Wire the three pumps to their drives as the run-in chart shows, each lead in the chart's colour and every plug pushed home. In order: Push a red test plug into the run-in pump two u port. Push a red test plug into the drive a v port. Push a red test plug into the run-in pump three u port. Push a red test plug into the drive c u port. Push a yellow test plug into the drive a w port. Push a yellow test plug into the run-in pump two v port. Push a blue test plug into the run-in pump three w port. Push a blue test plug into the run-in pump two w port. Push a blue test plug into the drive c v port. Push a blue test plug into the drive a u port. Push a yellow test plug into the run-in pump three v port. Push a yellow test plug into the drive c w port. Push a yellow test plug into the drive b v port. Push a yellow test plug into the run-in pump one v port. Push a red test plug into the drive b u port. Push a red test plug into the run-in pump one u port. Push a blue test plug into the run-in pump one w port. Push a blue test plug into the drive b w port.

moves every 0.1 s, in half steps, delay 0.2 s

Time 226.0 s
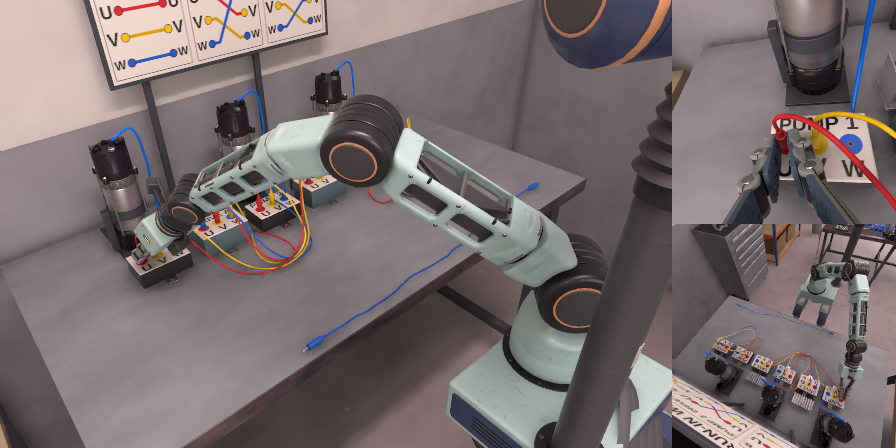C534 R392663465442570541559502581011e502573402

hold
hold
hold
hold
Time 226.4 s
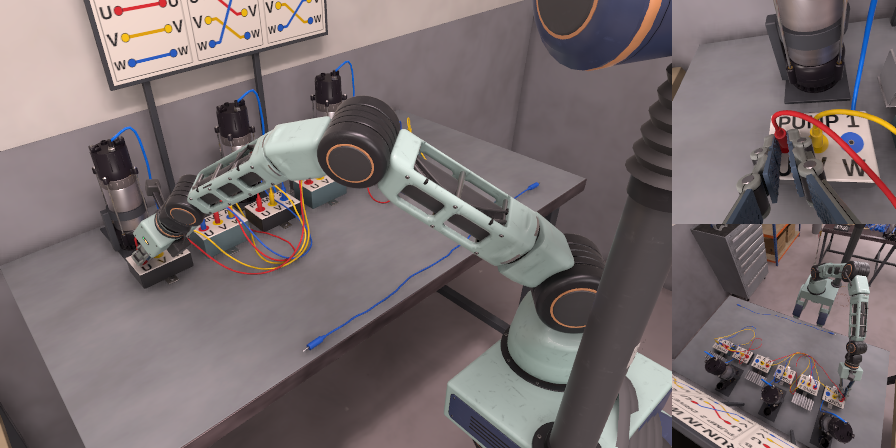C534 R392664465443571541559501581011e502573402

hold
R498502501
R498504501
hold
hold
R500502500500500500500
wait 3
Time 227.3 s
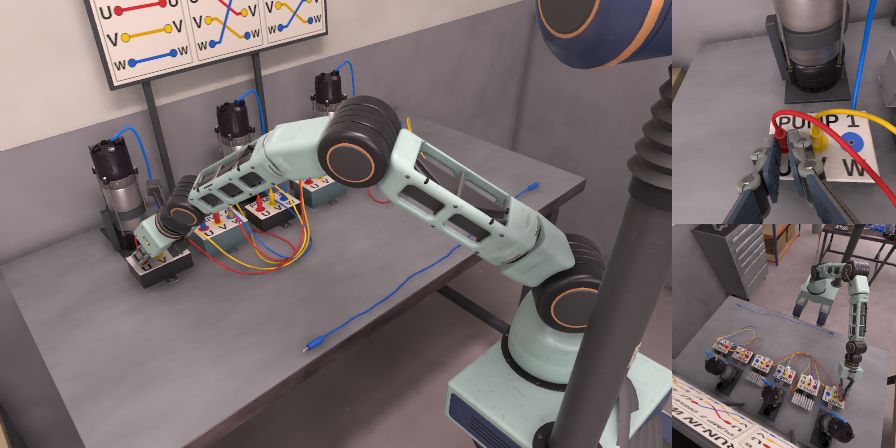C534 R392664465442571541559502581011e502573402

R498502501500500500511
hold
hold
hold
R509494495
